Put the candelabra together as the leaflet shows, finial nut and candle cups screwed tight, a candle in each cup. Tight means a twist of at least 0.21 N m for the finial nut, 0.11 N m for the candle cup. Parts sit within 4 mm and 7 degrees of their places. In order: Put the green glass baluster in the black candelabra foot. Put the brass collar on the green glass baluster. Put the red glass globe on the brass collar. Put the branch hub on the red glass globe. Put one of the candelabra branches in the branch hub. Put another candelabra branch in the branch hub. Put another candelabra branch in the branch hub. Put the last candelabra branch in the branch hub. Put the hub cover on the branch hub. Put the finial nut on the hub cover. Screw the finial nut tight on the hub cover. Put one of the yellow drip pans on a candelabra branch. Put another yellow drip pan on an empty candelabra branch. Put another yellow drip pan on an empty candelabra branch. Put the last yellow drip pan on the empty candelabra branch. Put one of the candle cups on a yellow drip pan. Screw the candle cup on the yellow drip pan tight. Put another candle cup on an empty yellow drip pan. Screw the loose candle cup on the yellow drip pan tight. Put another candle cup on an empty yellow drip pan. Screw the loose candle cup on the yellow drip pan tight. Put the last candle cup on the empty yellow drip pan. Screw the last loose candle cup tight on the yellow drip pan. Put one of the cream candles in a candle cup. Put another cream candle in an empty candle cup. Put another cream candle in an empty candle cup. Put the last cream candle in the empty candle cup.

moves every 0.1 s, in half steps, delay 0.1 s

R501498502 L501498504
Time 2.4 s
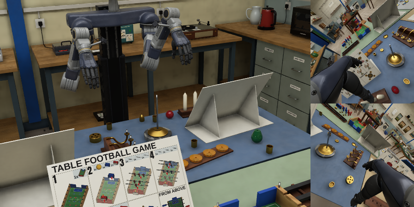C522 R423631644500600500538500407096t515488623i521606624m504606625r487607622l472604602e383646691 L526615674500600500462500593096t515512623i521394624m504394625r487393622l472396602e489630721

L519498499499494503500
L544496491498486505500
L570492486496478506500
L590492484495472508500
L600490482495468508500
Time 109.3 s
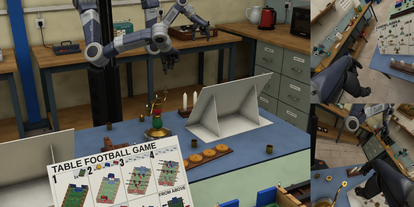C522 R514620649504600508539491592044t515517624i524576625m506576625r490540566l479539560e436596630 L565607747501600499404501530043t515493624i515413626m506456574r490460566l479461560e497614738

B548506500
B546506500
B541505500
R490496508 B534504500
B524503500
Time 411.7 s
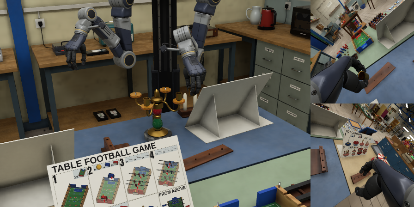C522 R410607633500600500452500412043t515517624i524576625m507576625r490541566l479539559e458615685 L534625589500600500463500593020t516471624i524436625m507436624r490458556l478458551e546612678

Lt500484495i498510497m499507498r500499500
L501498502 B494498500
B484493500
B473488500
L495492515497500499500 B463484500
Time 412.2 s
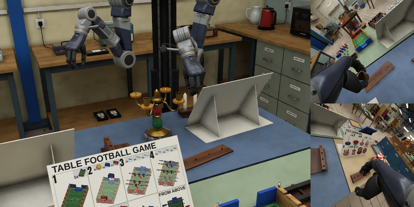C522 R409607636499600501452500412043t515517624i524576625m507576625r490541566l479539559e457615688 L533625592499600501463499593020t515471624i524436625m506436625r490457556l478458551e544612681

B454481500
L497496510 B447479500
B443477500
B442476500
B442476500
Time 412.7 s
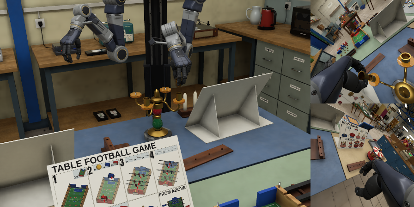C522 R397607666500600500452500412043t515517624i524576625m507576625r490541566l479539559e447615714 L521624622500600500463501593020t515471624i524436625m506436625r490457556l478458551e534613708

L501500497 B444477500
B449479500
B457482500
B465485500
B475489500
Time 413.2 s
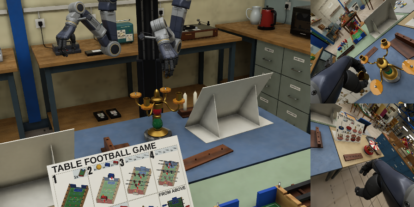C522 R385607694500600500452500412043t515517624i524576625m507576625r490541566l479539559e435615743 L509624650500600499463501593020t515471624i524436625m506436625r490457556l478458551e522612736

B486494500
hold
hold
hold
hold
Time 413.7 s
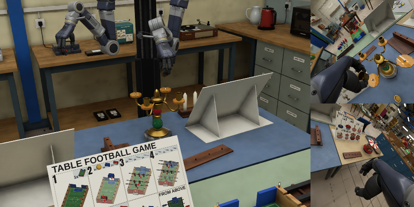C522 R384607698500600500452500412043t515517624i524576625m507576625r490541566l479539559e432615750 L508625654500600500463500593020t515471624i524436625m506436625r490457556l478458551e519612743

hold
hold
hold
hold
hold
